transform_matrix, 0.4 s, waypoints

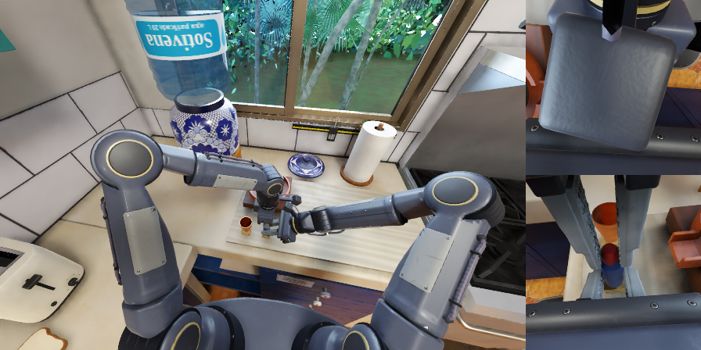R 403 38 55, 7 82 -57, 100 -8 0, 24. L 403 33 105, 0 0 -100, -100 8 0, 17. Base. Camera 54 9 694, 70 8 -71, 12 -99 0
right matrix: 0.048 0.996 0.069 0.403 0.572 -0.084 0.816 0.038 0.819 0.000 -0.574 0.055; gripper: 0.024
left matrix: -0.079 -0.997 -0.001 0.403 -0.997 0.079 0.001 0.033 -0.001 0.001 -1.000 0.105; gripper: 0.017
base: 0.000 0.000 0.000

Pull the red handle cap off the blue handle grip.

right matrix: 0.046 0.996 0.073 0.404 0.572 -0.087 0.815 0.039 0.819 0.004 -0.574 0.055; gripper: 0.000
left matrix: -0.074 -0.997 -0.001 0.403 -0.997 0.074 0.005 0.033 -0.005 0.002 -1.000 0.109; gripper: 0.000
